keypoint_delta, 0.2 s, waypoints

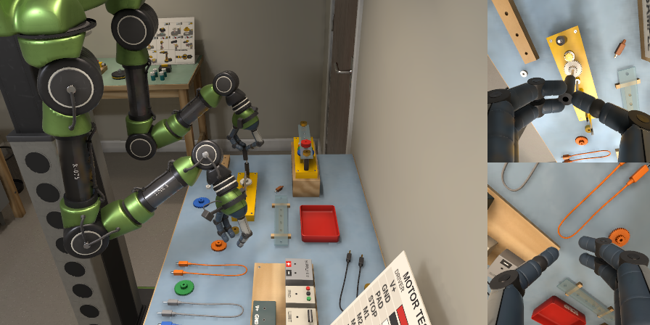R -63 735 849, 0 100 -1, -72 1 70, 24, tips 0 -21 146, 12 20 146, -12 20 146. L -32 692 1240, -6 100 4, 87 8 -48, 5, tips 0 11 129, 12 -11 130, -12 -11 131. Base. Camera 851, -3 51 86, 100 5 0

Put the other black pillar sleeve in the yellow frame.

R500500500504500497497500503t500500500i500500500m500501500 L502500451493499503504499502t500497498i500504498m500505498 B500500500
